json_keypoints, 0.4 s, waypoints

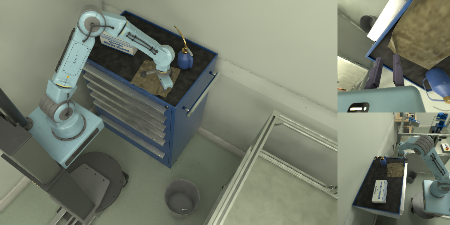R 458 -283 1044, -4 1 -100, 57 82 -2, 24. Base. Camera -229 -741 2095, 46 27 -85, 55 -84 2
{"arm": {"points": [462.9, -284.0, 1164.1, 445.6, -301.2, 1044.6, 471.0, -264.9, 1043.9]}, "base": [0.0, 0.0, 0.000]}

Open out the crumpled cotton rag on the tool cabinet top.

{"arm": {"points": [456.3, -298.0, 1220.9, 434.4, -319.7, 1102.8, 440.5, -275.9, 1101.9]}}
